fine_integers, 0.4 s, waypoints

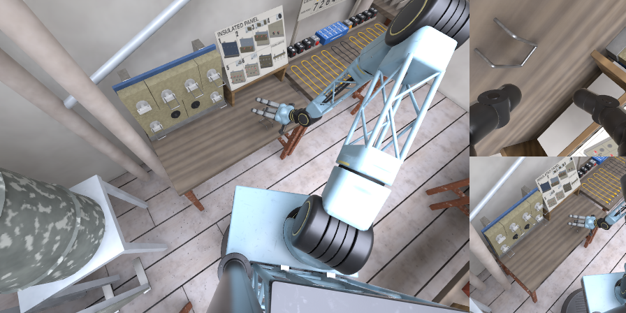R 696 106 106, 46 54 -70, -2 80 60, 54, tips 0 -40 176, 30 122 159, 0 37 178, -30 125 157. Base. Camera 0 212 1014, 41 6 -91, 14 -99 0
69563,10608,10647,1843,25368,8568,5367,0,-3978,17578,3034,12234,15914,0,3719,17800,-3034,12501,15669,0,0,0

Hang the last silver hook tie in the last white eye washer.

70311,11385,10645,7257,27269,7059,5349,0,-3987,17586,3034,12560,15629,0,3696,17808,-3034,12526,15687,12,6,-2
